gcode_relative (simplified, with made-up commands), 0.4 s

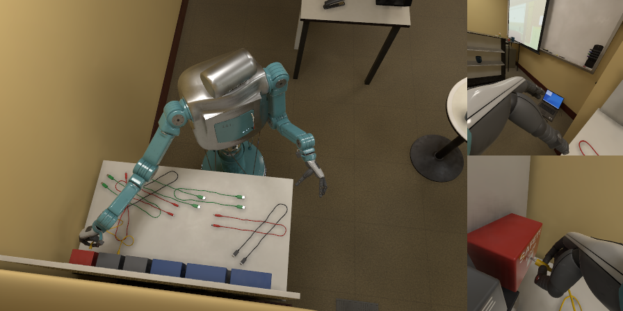R 367 -819 153, 40 -26 -88, -54 -84 0, 0, tips 19 35 107, 19 55 108, 7 45 63. L 529 197 192, 53 -62 -58, -76 -65 0, 96, tips 15 12 123, 21 -106 124, 4 -106 125. Base. Camera 861 -245 1781, -37 11 -92, 39 92 -4

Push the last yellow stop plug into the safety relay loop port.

T1 G91 G1 X-1.3 Y-2.0 Z-1.2
